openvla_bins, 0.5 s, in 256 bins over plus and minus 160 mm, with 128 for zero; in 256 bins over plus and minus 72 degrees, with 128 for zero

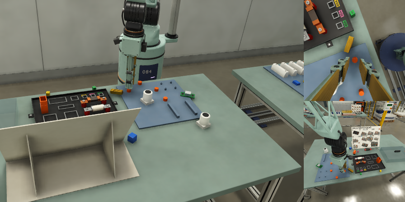R -104 -91 1468, -10 83 55, 13 -53 84, 35. Base. Camera 1617, 10 -82 -56

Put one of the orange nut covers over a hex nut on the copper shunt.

128 131 131 128 128 128 51 128 128 128
